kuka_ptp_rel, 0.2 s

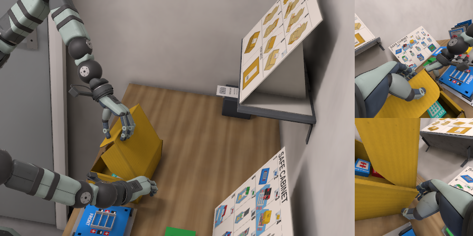R joints 102 28 44 76 -13 -16 -54, 627 -50 823, 3 50 -86, 72 59 37, 40, tips 12 13 105, 17 66 105, 3 66 105, -11 67 102. L joints 144 19 38 113 12 8 -5, 536 7 968, 11 -41 -91, -95 23 -21, 33, tips 14 -18 104, 18 -63 105, 4 -65 105, -11 -67 102. Torso joints 615. Base. Camera 798 -1143 1812, -7 84 -54, 98 15 10

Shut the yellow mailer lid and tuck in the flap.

L: PTP_REL {A1 -0.19, A2 0.12, A3 -0.21, A4 0.88, A5 -0.28, A6 1.56, A7 -0.41}
L: GRIP(31.8)
L: SET_thumb({thumb_x -0.3, thumb_y 2.3, thumb_z 0.2})
L: SET_index({index_x 0.1, index_y -1.0, index_z 0.5})
